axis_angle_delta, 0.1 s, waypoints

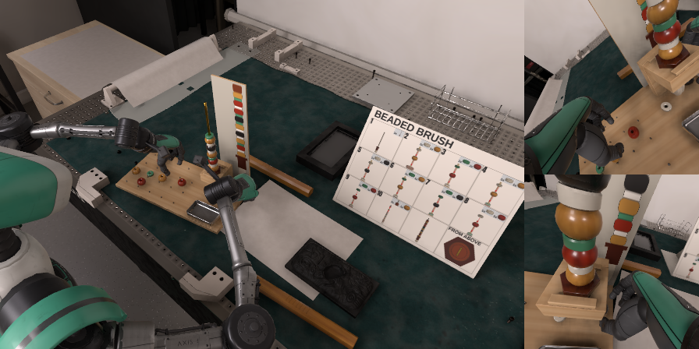R 616 -38 848, 3 37 -93, 100 -7 0, 22, tips 15 21 124, 15 72 125, 6 44 75, -10 40 66, -22 39 60. L 555 154 887, 0 0 -100, -99 -13 0, 23, tips 15 -21 124, 15 -73 125, 6 -44 75, -10 -41 66, -22 -39 60. Base. Camera 116 -598 1706, 52 47 -72, 66 -75 -1

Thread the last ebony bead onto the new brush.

right position: 0.0 0.5 -0.7; rotation: -0.73 -0.36 -0.58 0.5; gripper: 2.2; thumb: 0.0 -0.1 -0.1; index: 0.0 0.0 0.0; middle: 0.0 0.0 0.1; ring: 0.0 0.0 0.0; little: 0.1 0.0 0.0
left position: 0.0 0.0 0.0; gripper: 2.2; thumb: 0.0 0.0 0.0; index: 0.0 0.0 0.0; middle: 0.0 0.0 -0.1; little: 0.0 0.1 -0.1
base: 0.0 0.0 0.0
